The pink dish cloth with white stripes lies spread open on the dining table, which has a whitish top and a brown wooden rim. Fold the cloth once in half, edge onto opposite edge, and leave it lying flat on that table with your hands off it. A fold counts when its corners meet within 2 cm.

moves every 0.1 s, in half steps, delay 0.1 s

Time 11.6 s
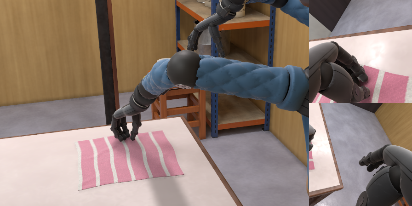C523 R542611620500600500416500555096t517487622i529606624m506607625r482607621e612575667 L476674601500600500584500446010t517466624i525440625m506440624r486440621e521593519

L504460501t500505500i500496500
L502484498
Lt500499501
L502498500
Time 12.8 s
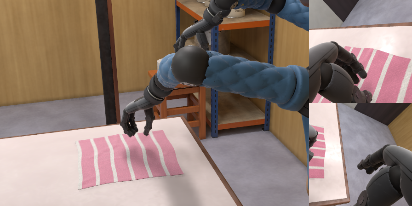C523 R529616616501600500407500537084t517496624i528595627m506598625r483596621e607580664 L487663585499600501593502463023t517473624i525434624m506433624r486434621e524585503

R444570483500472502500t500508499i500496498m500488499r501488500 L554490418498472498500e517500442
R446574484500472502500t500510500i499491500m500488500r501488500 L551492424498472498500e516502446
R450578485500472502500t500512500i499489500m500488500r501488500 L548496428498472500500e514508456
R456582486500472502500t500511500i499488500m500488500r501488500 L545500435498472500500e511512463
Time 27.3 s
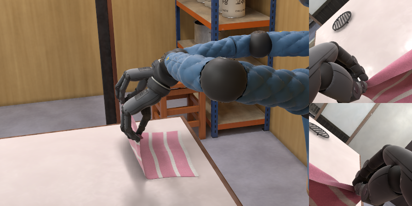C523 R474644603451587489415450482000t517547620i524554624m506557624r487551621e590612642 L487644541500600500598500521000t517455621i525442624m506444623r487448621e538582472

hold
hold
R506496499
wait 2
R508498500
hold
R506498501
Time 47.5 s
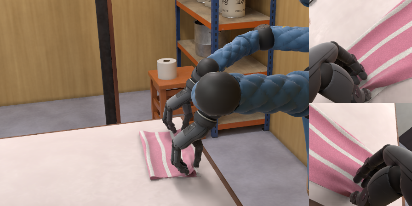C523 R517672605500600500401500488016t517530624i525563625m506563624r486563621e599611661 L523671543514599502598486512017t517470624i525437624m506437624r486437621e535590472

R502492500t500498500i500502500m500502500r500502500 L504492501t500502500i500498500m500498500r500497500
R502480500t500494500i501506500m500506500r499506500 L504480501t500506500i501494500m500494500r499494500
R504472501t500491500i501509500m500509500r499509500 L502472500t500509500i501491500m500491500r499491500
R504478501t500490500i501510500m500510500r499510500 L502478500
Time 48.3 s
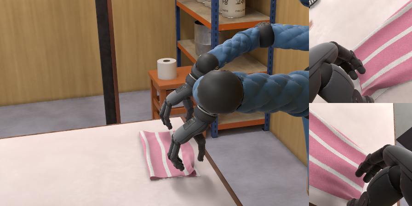C523 R517668605500600500401500488043t517517624i526577625m506577624r485577621e599609662 L523667543514599502598486512043t517483623i526424624m506423624r485423621e536589471

R504444499t500498500r500501500 L500450500499500506500m500497500
R502424500t500493500i501507500m500507500r499507500 L502462500t500508500i501492500m500492500r499492500
R502420502t500490500i501510500m500510500r499510500 Lt500509500i501491500m500491500r499491500
R502446502
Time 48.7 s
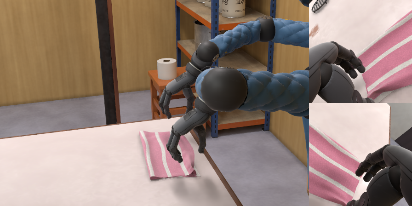C523 R517655605500600500401500488051t517513624i527580625m506581625r484581621e599604662 L522660543512599501599488512053t517488623i527419624m506418625r484418621e538587470

hold
L502496500
hold
L500494498t500501500i500499500m500499500r500499500
L494484487t500507500i501493500m500493500r499493500
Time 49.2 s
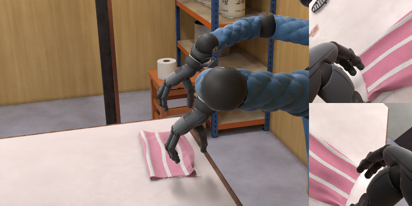C523 R517651605500600500401500488064t517507624i527587625m506587624r484587621e599600662 L522660543512599501599488512064t517493623i527414624m506413624r484413621e537587470

L485472471
L480458454m500495500
L476450441500498498500
L477448437
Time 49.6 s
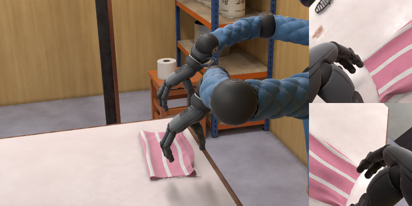C523 R517651605500600500401500488064t517507624i527587625m506587624r484587621e599600662 L519655537512599501599488512076t517499623i528407624m506407625r483407621e543593461

L483454440
L489464451498500498500
L494474464
L497484481
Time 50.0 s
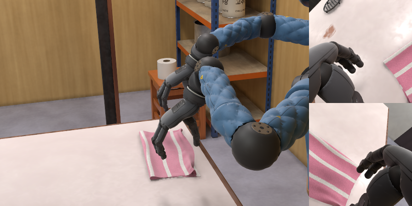C523 R517651605500600500401500488064t517507624i527587625m506587624r484587621e599600662 L514646524514599502598486513077t517500623i528407624m506407625r483406621e551611451

hold
hold
hold
hold
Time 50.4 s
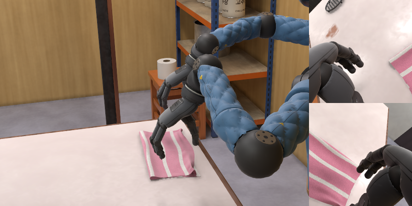C523 R517651605500600500401500488064t517507624i527587625m506587624r484587621e599600662 L514644522514599502598486513077t517500623i528407624m506407625r483406621e552614451

hold
hold
hold
hold
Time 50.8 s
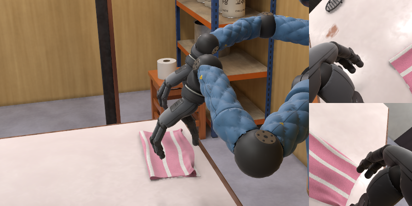C523 R517651605500600500401500488064t517507624i527587625m506587624r484587621e599600662 L514644522514599502598486513077t517500623i528407624m506407625r483406621e552614451

hold
hold
hold
hold
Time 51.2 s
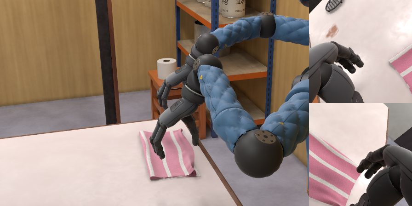C523 R517651605500600500401500488064t517507624i527587625m506587624r484587621e599600662 L514644522514599502598486513077t517500623i528407624m506407625r483406621e552614451

done
